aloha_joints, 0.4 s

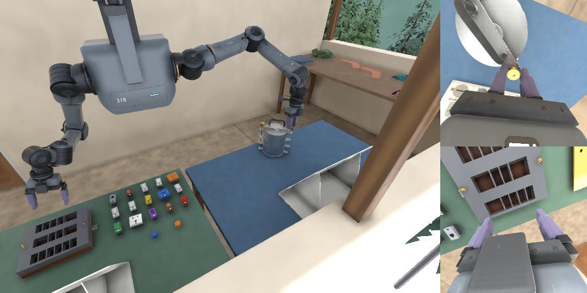R joints -33 16 13 139 51 -103 -51, 249 -427 150, 17 -18 -97, -1 -98 18, 94. L joints 48 111 -84 85 -57 17 84, 162 747 191, 0 0 -100, -24 97 0, 31. Torso joints 508. Base. Camera 1008 37 835, -76 26 -60, 34 94 -3
[0.833, 1.934, -1.468, 1.479, -0.991, 0.293, 1.462, 0.32, -0.572, 0.272, 0.220, 2.425, 0.897, -1.789, -0.884, 1.00, 0.508, 0.000, 0.000, 0.000]

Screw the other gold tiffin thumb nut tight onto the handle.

[0.967, 1.929, -1.528, 1.465, -1.061, 0.253, 2.062, 0.00, -0.572, 0.275, 0.219, 2.427, 0.896, -1.792, -0.881, 1.00, 0.507, 0.000, 0.000, 0.000]
